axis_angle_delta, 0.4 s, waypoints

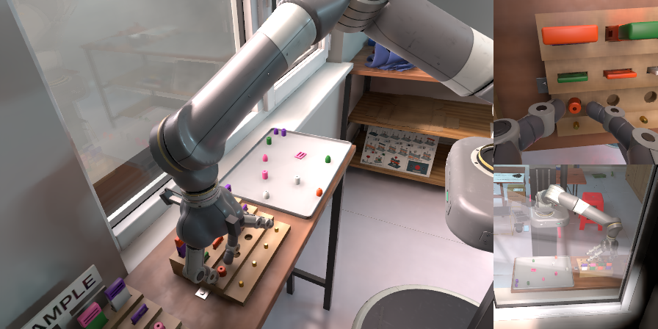R 533 366 53, -1 -5 -100, -17 -98 5, 23, tips 0 -24 176, 30 120 161, 0 22 178, -30 125 157. Camera 271 692 552, 40 -72 -56, -90 -44 -8

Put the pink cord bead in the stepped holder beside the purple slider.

position: -0.1 -0.1 2.2; gripper: 2.3; thumb: 0.0 0.0 0.0; index: 0.0 0.5 -0.4; middle: 0.0 -0.1 0.0; ring: 0.0 -0.1 0.1
